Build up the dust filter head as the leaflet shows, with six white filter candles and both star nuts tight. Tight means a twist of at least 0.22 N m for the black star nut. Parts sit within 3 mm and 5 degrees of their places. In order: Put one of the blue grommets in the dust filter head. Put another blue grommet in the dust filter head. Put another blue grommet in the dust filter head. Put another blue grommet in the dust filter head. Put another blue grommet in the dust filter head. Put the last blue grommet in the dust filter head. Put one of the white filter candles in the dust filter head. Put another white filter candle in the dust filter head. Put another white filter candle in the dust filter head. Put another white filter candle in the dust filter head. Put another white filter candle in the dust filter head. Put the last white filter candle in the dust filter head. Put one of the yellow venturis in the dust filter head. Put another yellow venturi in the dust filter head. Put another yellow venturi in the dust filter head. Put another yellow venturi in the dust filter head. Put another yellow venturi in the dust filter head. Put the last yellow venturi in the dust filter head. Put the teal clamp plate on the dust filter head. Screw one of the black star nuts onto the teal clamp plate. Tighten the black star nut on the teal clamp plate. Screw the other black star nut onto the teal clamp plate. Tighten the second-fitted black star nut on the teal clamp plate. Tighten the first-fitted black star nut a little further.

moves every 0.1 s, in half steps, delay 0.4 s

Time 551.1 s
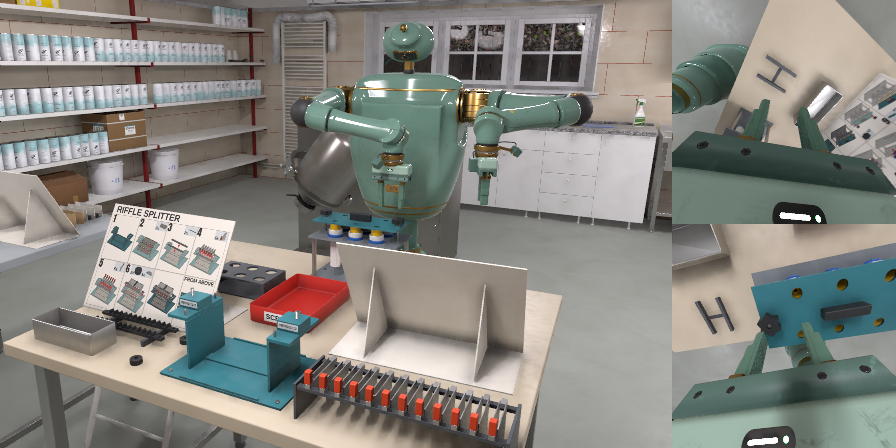C516 R541609669500600499408500539050e475541696 L603598640500600500489500401040e670535665

R443498528500488500500
R445500529502488501500
R445500529502488501500
R445500529500488500500
R445500529500488500500
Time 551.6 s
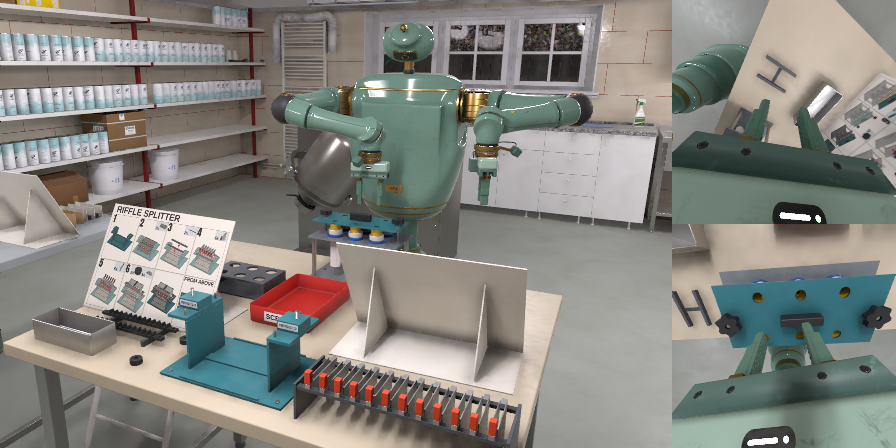C516 R526608676501600499404501528050e460538704 L603598640500600500489500401040e670535665

R445500529502488501500
R444500527502488501500
R444502527500488500500
R446506525500492500500
R448510525
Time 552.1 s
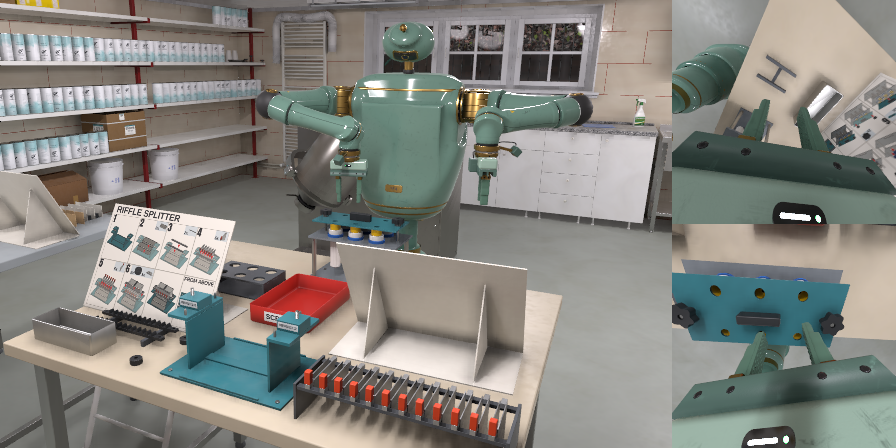C516 R508608685501600499401501515050e446536716 L603598641500600500489500401040e670535665

R462522518
R478534511
R492534504
R499528502
R500522503
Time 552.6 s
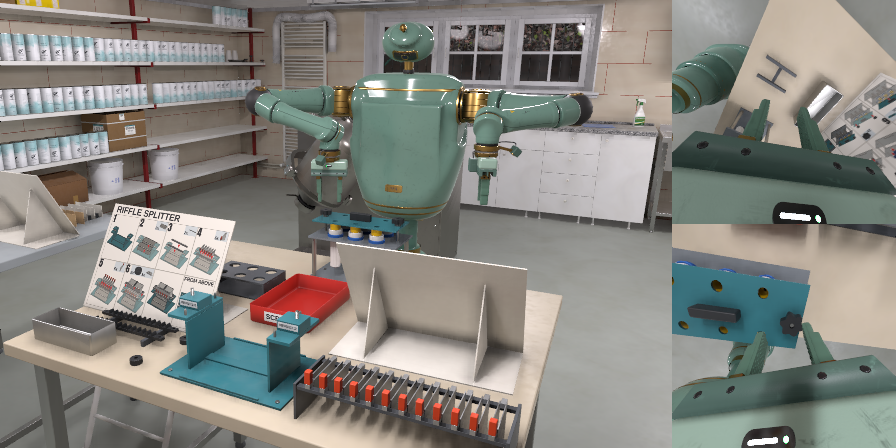C516 R494610692501600499400501508050e436535730 L603598641500600500489500401040e670535665

R500514500
R500508500
R502502501
hold
hold
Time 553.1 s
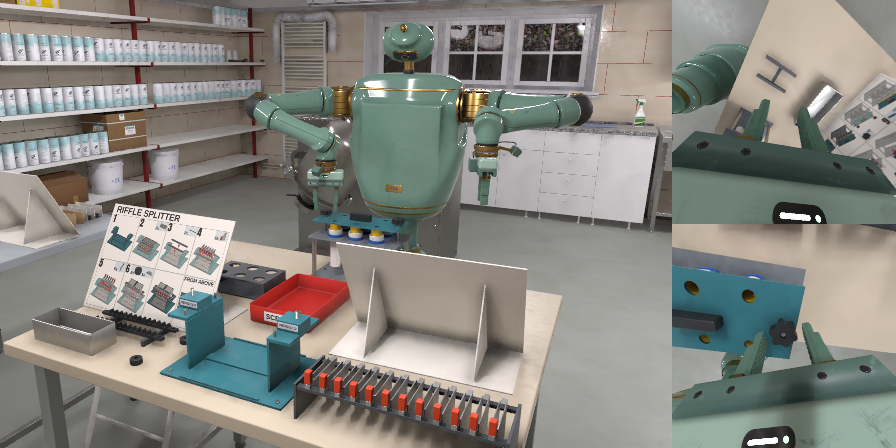C516 R492619693501600500400501508050e435539732 L603598641500600500489500401040e670535665

hold
R500502500500498500500
R500504500
R502504501
R502504501500498500500
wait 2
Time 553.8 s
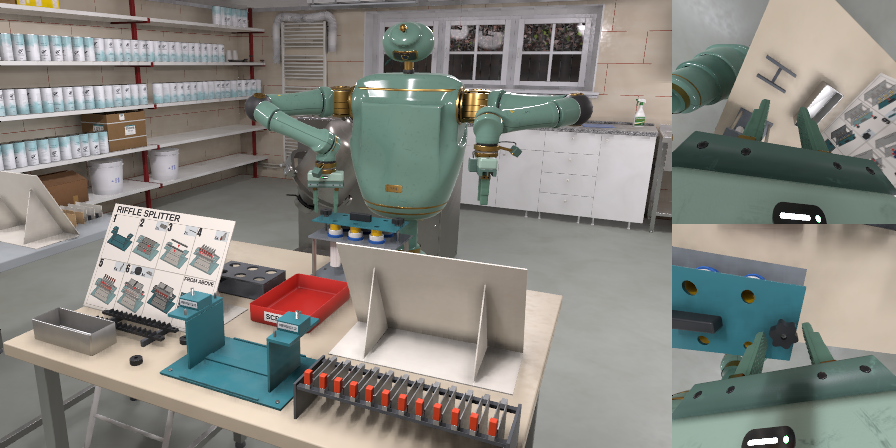C516 R492619693501600500400501508050e435540731 L603598641500600500489500401040e670535665

R500500500500500500460
R500500500500500500460
R502500501500500500464
hold
hold
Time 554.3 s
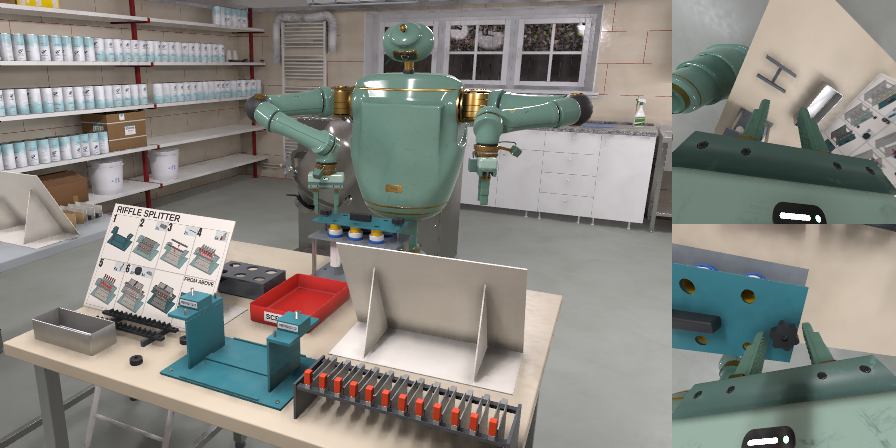C516 R492620693501600500400501506050e435541731 L603598641500600500489500401040e670535665

hold
R502500501500502500500
R502500501500504500500
R502500501500506500500
R502500501500506500500
R502500501500506500500
hold
R502500501500504500500
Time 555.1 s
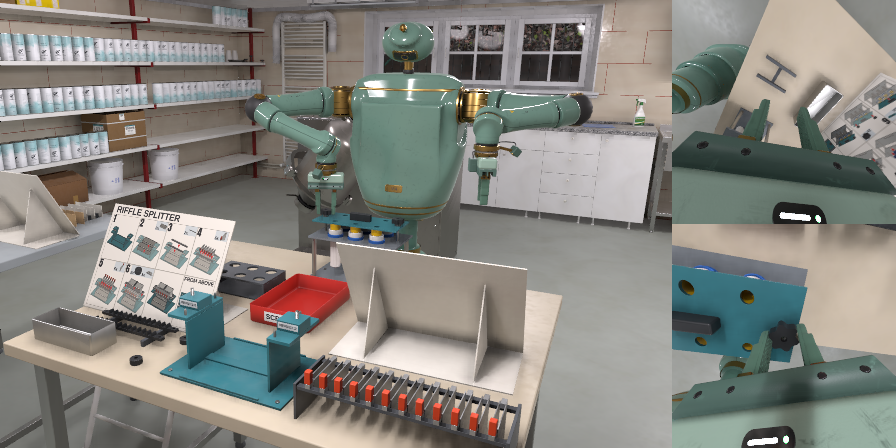C516 R492620693500600500400500508036e435541731 L603598641500600500489500401040e670535665

R502500501500506500500
R502500501500506500500
R502500501500506500500
hold
hold
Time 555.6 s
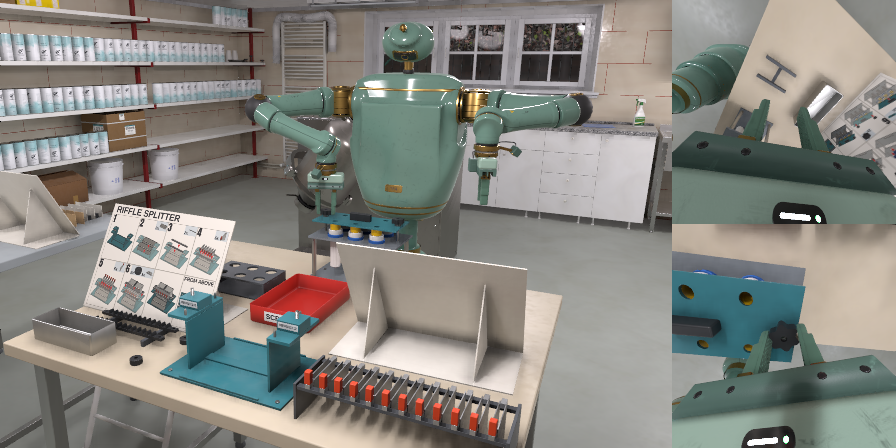C516 R492620693500600500401500512036e435541731 L603598641500600500489500401040e670535665

R502500501500504500500
R502500501500506500500
R502500501500506500500
R502500501500508500500
R502500501500508500500
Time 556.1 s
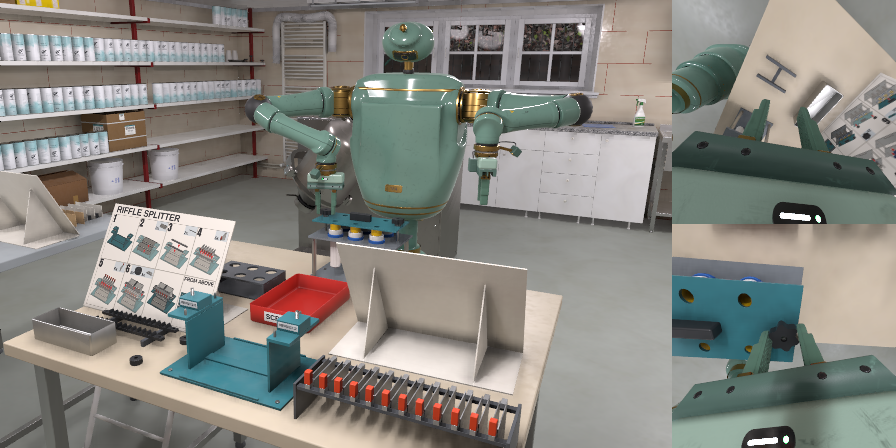C516 R492620693500600500401500515036e435541731 L603598641500600500489500401040e670535665

R502498501500508500500
R502500501500508500500
R502500501500508500500
R502500501500506500500
R502500501500506500500
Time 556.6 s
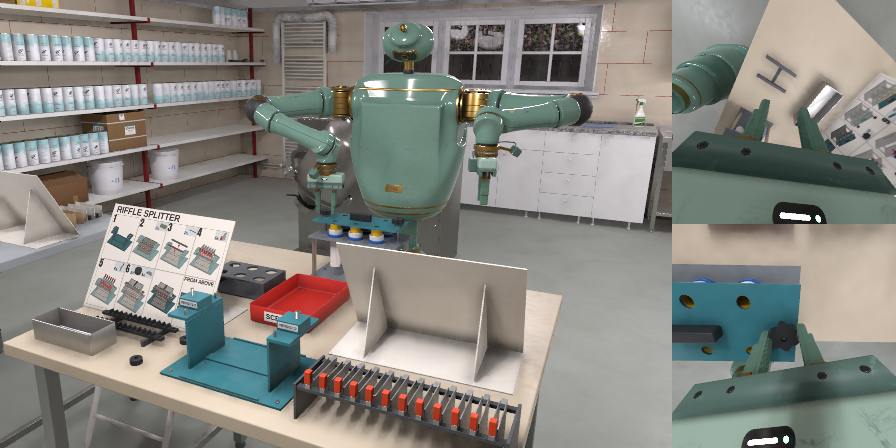C516 R492620693500600500402500521036e435542731 L603598641500600500489500401040e670535665

R502500501500508500500
R502500501500508500500
R502500501500508500500
R503500500500508500500
R503500500500508500500
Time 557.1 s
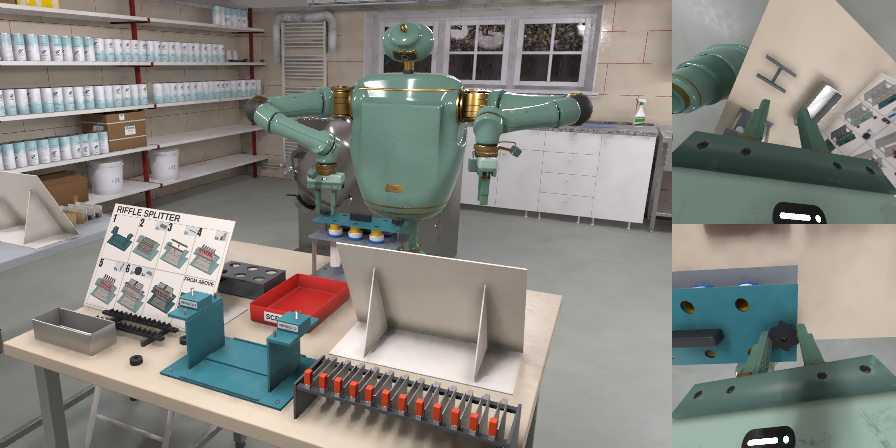C516 R492620693500600500404500527036e435542732 L603598640500600500489500401040e670535665

R503500500500508500500
hold
hold
R503500500500504500500
R503500500500506500500
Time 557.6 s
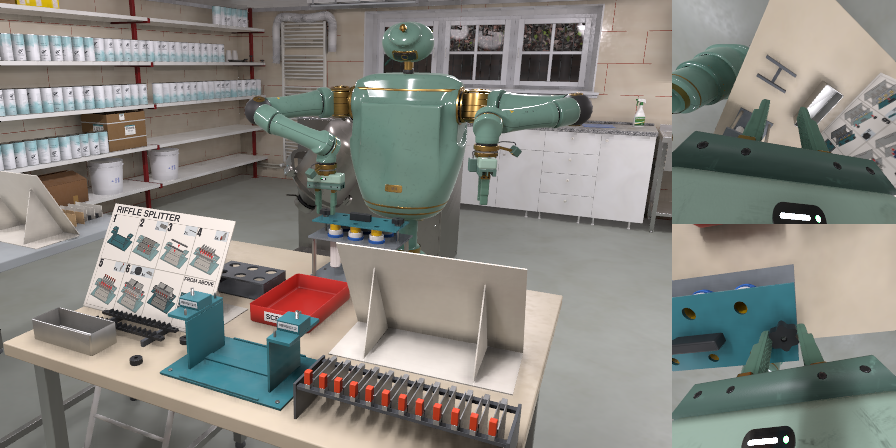C516 R492620693500600500406500534036e435543732 L603598641500600500489500401040e670535665

R503500500500506500500
R503500500500508500500
R503500500500508500500
R502500501500508500500
R502500501500508500500
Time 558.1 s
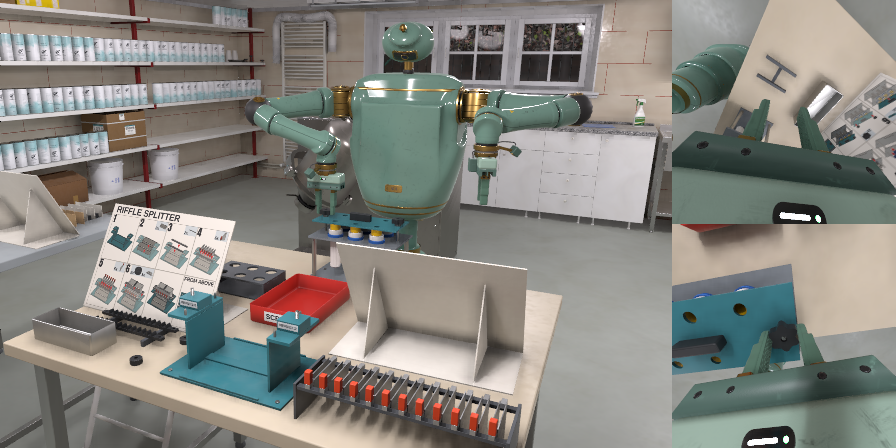C516 R492620693500600500407500537036e435543732 L603598641500600500489500401040e670535665

R503500500500508500500
R503500500500508500500
R503500500500508500500
R503500500500508500500
R503500500500506500500
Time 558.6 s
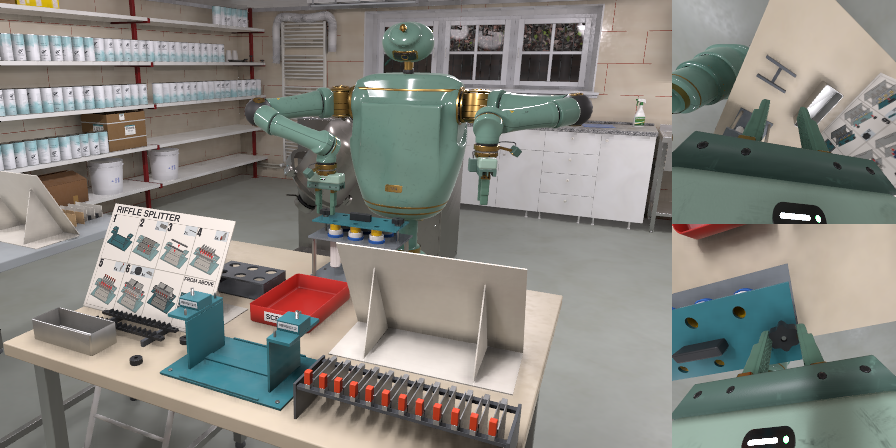C516 R492620693500600500410500543036e435544732 L603598640500600500489500401040e670535665

R503500500500506500500
R502500501500508500500
R502500501500508500500
R502498501500508500500
hold
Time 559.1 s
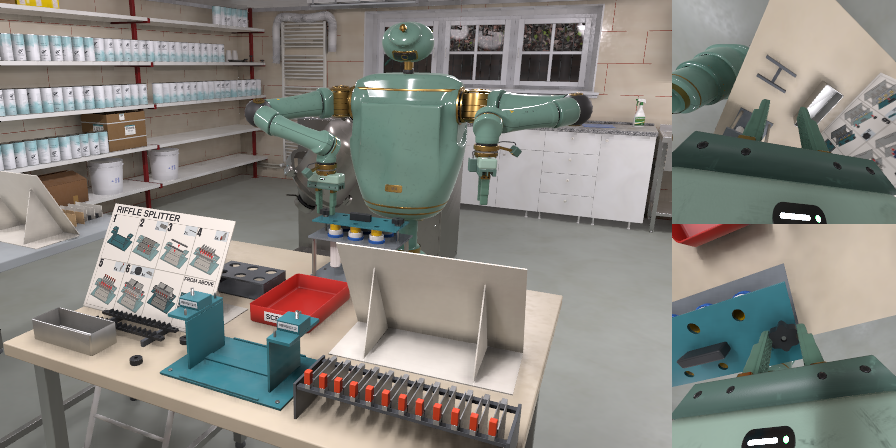C516 R492620693500600500413500549036e435544732 L603598641500600500489500401040e670535665

hold
R502500501500504500500
R502500501500508500500
R502500501500508500500
R502498501500508500500
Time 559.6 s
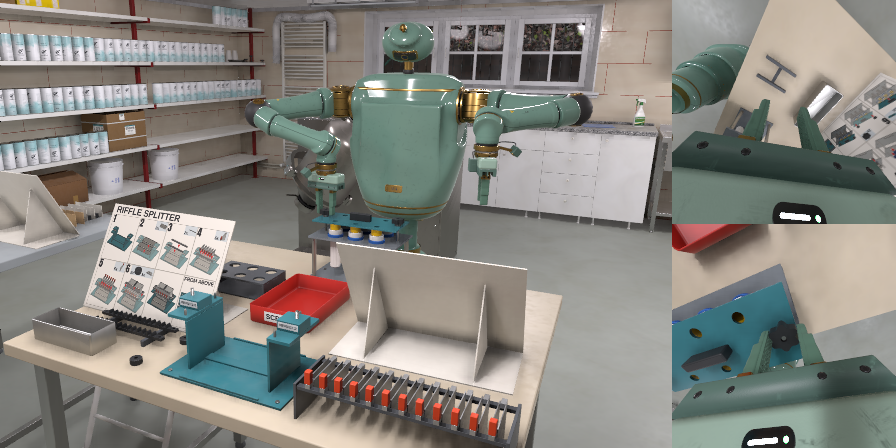C516 R492620693500600500416500554036e435545733 L603598640500600500489500401040e670535665

R502498501500508500500
R503498503500508500500
R502498501500508500500
R502498501500508500500
R502498501500508500500
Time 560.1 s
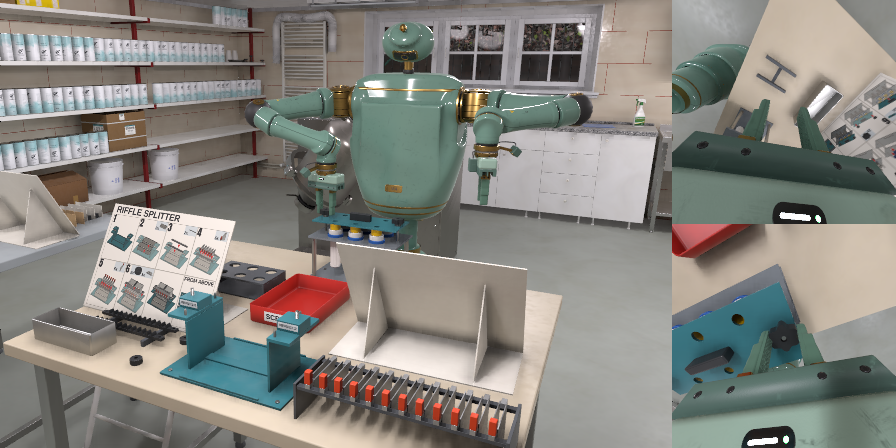C516 R492620693500600500418500558036e435545733 L603598640500600500489500401040e670535665

R502498501500508500500
R502500501500508500500
R502500501500508500500
R502500501500508500500
R502500501500508500500
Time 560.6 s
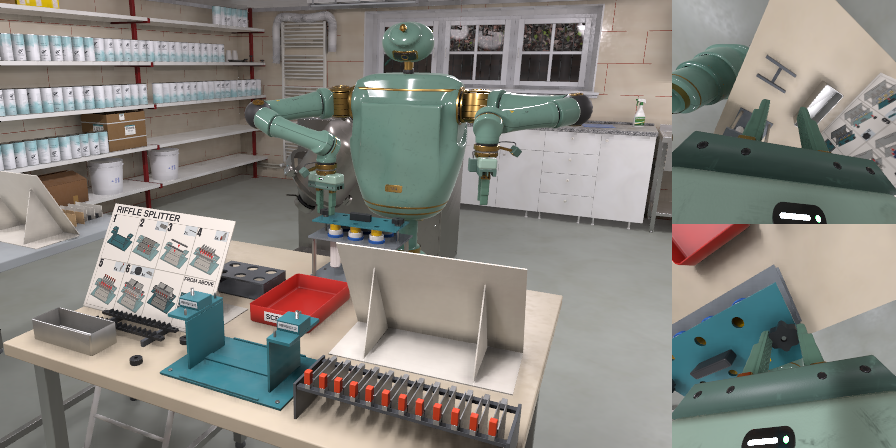C516 R492620693500600500422500563036e435546733 L603598641500600500489500401040e670535665

R502500501500508500500
R503500500500508500500
hold
hold
hold
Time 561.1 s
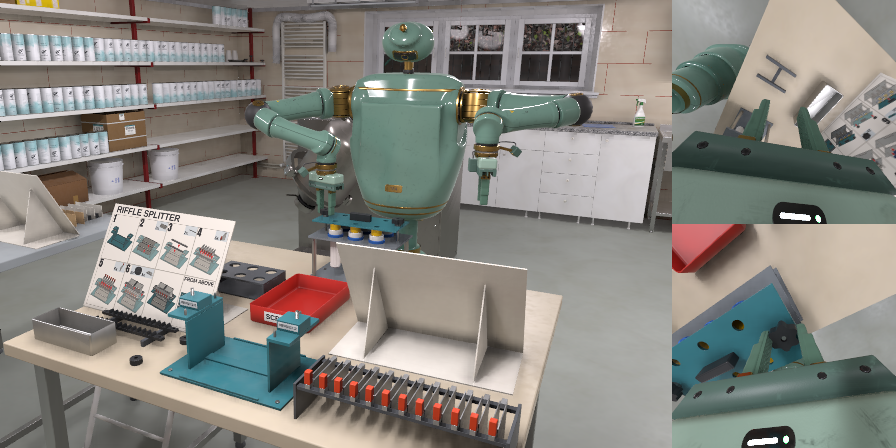C516 R492620693500600500427500568036e435546733 L603598641500600500489500401040e670535665

R503500500500504500500
R503500500500506500500
R503500500500508500500
R503500500500508500500
R504500501500508500500
R504498501500508500500
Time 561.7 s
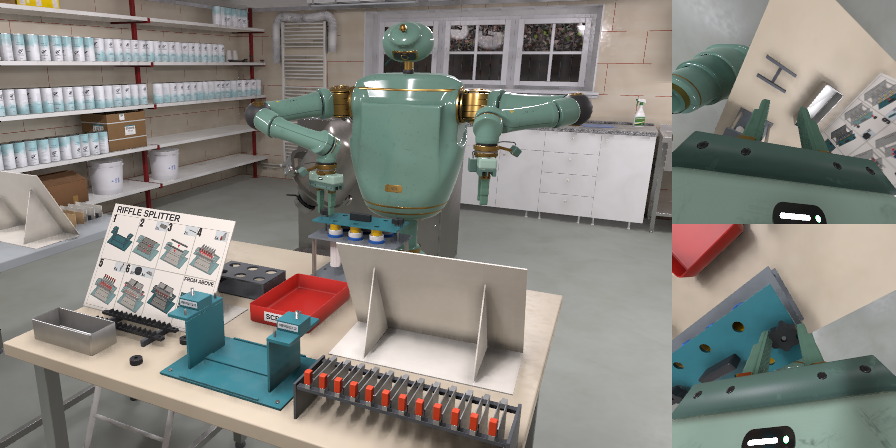C516 R492620693500600500429500571036e435547733 L603598641500600500489500401040e670535665

R504498501500508500500
R504498501500508500500
R503500500500508500500
R503500500500508500500
R503500500500508500500
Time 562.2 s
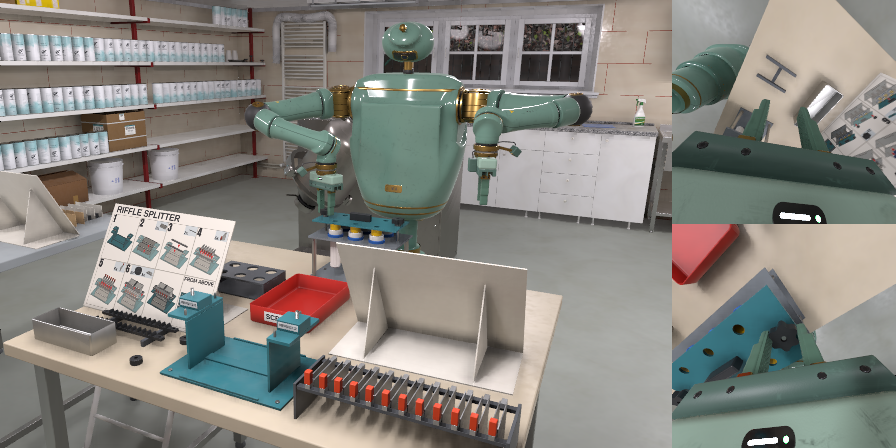C516 R492620693500600500434500575036e435547733 L602598641500600500489500401040e670535665

R503500500500508500500
R503500500500508500500
R502500501500508500500
R502500501500508500500
R503500500500508500500
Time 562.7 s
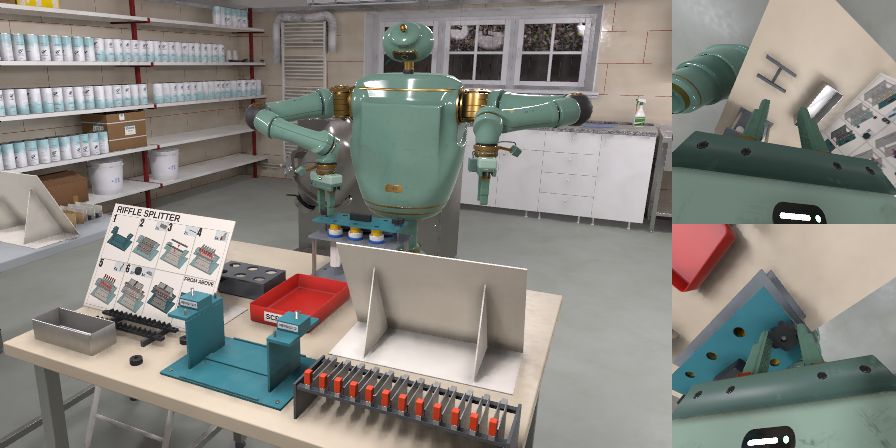C516 R492620693500600500439500579036e435548734 L603598641500600500489500401040e670535665

hold
hold
hold
R503500500500504500500e500494497
R503500500500506500500
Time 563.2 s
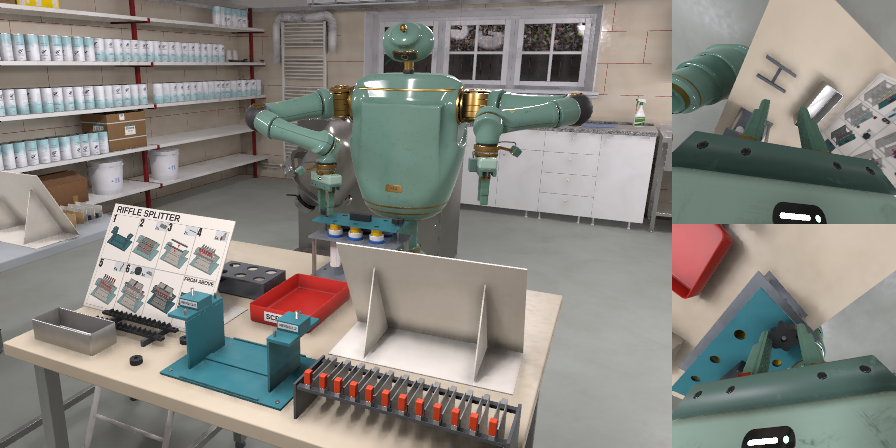C516 R492620693500600500444500583036e435548734 L603598641500600500489500401040e670535665

R503500500500506500500
R503498500500506500500
R503498500500508500500
R503500500500508500500
R503500500500506500500
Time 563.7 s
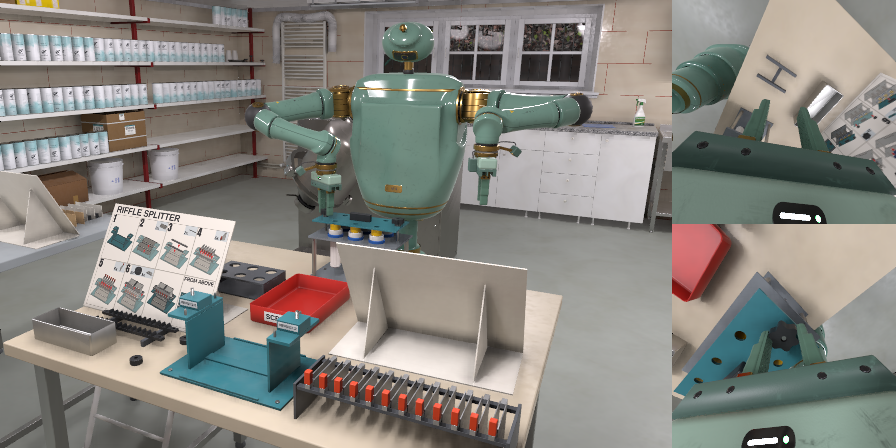C516 R492620693500600500447500585036e435548734 L603598641500600500489500401040e670535665

R503500500500506500500
R503500500500508500500
hold
R503500500500504500500
hold
